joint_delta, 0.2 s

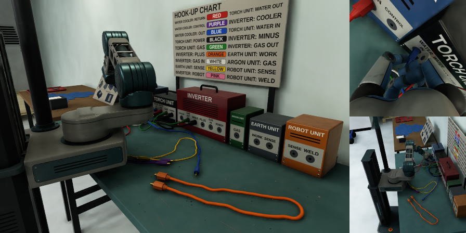R joints 3 -92 55 83 44 23 142, 459 464 54, 65 14 -75, 21 -98 0, 2, tips 0 -10 157, -15 0 126, 0 12 155, 23 0 96. Torso joints 590. Base. Camera -9 -726 391, 45 85 -28, 88 -47 -2

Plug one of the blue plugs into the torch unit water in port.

R499497504502507499510498t500510495i501500501m500490495r501500502 B500500499
